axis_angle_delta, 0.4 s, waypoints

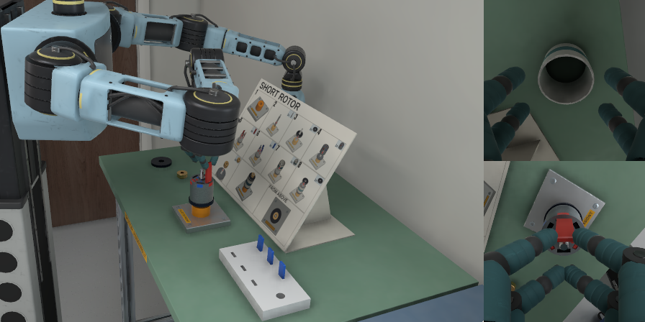R 331 -21 158, -1 -1 -100, -65 -76 2, 11, tips 19 -13 131, 19 14 131, -19 6 128, -19 -6 128. L 592 362 80, 0 0 -100, 100 2 0, 66, tips 19 42 131, 19 -41 131, -19 -41 131, -19 41 131. Base. Camera 307 -1137 677, 9 90 -42, 100 -8 5

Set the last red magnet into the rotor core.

right position: 0.0 0.0 -0.4; gripper: 0.0; thumb: 0.0 1.3 -0.5; index: 0.0 -2.0 -0.9; middle: 0.0 -1.0 -0.5; ring: 0.0 1.0 -0.5
left position: 0.0 0.0 0.0; rotation: 1.00 -0.05 -0.01 0.1; gripper: 6.6; thumb: 0.0 0.0 0.0; index: 0.0 0.0 0.0; middle: 0.0 0.0 0.0; ring: 0.0 0.0 0.0
